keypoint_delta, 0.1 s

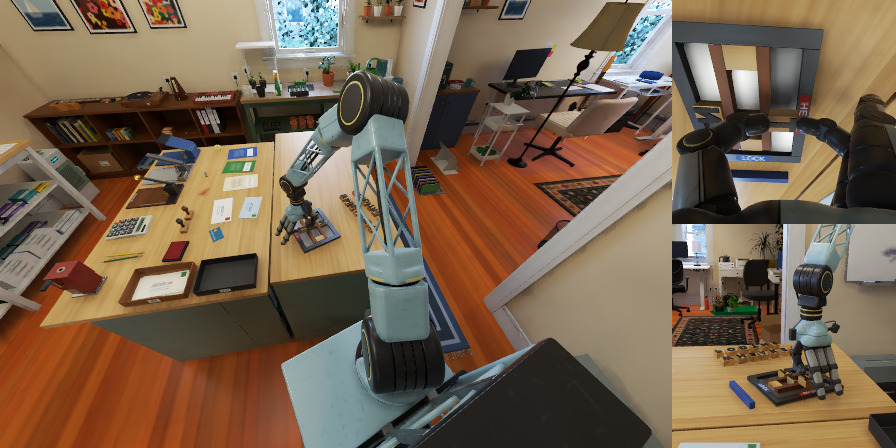R -161 799 702, 0 100 0, -87 1 -49, 32, tips 0 -30 158, 30 105 172, 0 25 160, -30 109 169. Camera 846, 0 74 68, 100 0 0

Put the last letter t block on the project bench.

R500493500487500493513499508t500504499i500506495m500495498r500496502
